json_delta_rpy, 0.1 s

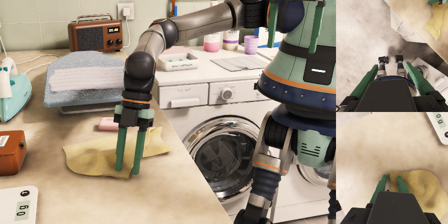R 613 -304 21, 32 4 -95, 24 -97 4, 30. L 345 -38 282, 0 0 -100, 0 -100 0, 80. Camera 1206 145 472, -80 -46 -39, -50 86 1

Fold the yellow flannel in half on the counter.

{"right": {"position": {"x": 0.1, "y": -0.2, "z": -1.9}}}
